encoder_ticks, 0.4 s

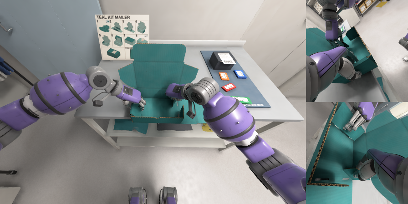R joints 43 30 -32 117 28 -72 -24, 496 -112 873, 36 -24 -90, 52 85 -2, 0, tips 15 38 124, 21 50 126, 4 51 124, -12 52 121. L joints 72 47 -64 106 79 -61 -41, 445 94 867, 9 5 -99, -5 100 5, 30, tips 15 -35 123, 23 -86 126, 7 -75 124, -10 -42 56. Torso joints 451. Base. Head 0 54. Camera 148 0 1326, 58 0 -81, 0 -100 0
2540,2394,1685,3377,2371,1232,1774,0,15,38,124,21,50,126,4,51,124,-12,52,121,2867,2578,1325,3256,2948,1351,1586,30,15,-35,123,23,-86,126,7,-75,124,-10,-42,56,451,0,0,2048,2048,2668

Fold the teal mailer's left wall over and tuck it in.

2536,2402,1690,3375,2378,1236,1771,4,15,35,124,21,54,126,3,55,124,-12,56,122,2860,2574,1322,3234,2960,1353,1574,12,17,-55,116,23,-81,126,6,-65,122,-10,-42,59,450,0,0,2048,2050,2667
